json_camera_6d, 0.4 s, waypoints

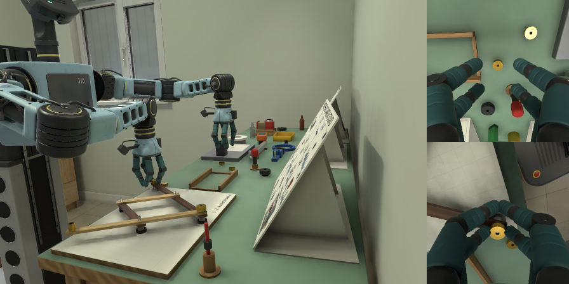R -193 117 930, 5 98 20, -77 -9 64, 0, tips 19 -4 131, 19 7 131, -19 16 130, -19 -17 130. L 43 5 1141, 5 98 20, 42 -20 89, 36, tips 19 26 131, 19 -26 131, -19 -26 131, -19 26 131. Base. Camera 326, -5 -98 -20
{"right": {"position": [-0.193, 0.117, 0.930], "rotation": [-0.641, 0.185, -0.745, -0.766, -0.086, 0.637], "gripper": 0.000, "thumb": [0.019, -0.004, 0.131], "index": [0.019, 0.007, 0.131], "middle": [-0.019, 0.016, 0.130], "ring": [-0.019, -0.017, 0.130]}, "left": {"position": [0.043, 0.005, 1.141], "rotation": [-0.909, -0.041, 0.416, 0.415, -0.202, 0.887], "gripper": 0.036, "thumb": [0.019, 0.026, 0.131], "index": [0.019, -0.026, 0.131], "middle": [-0.019, -0.026, 0.131], "ring": [-0.019, 0.026, 0.131]}, "base": [0.000, 0.000, 0.000]}

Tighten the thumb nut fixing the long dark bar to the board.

{"right": {"position": [-0.197, 0.116, 0.935], "rotation": [-0.877, 0.145, -0.459, -0.478, -0.153, 0.865], "gripper": 0.000, "thumb": [0.019, 0.007, 0.126], "index": [0.019, -0.009, 0.123], "middle": [-0.019, 0.002, 0.125], "ring": [-0.019, -0.002, 0.125]}, "left": {"position": [0.043, 0.005, 1.142], "rotation": [-0.908, -0.041, 0.416, 0.415, -0.201, 0.887], "gripper": 0.036, "thumb": [0.019, 0.026, 0.131], "index": [0.019, -0.025, 0.131], "middle": [-0.019, -0.025, 0.131], "ring": [-0.019, 0.026, 0.132]}, "base": [0.000, 0.000, 0.000]}
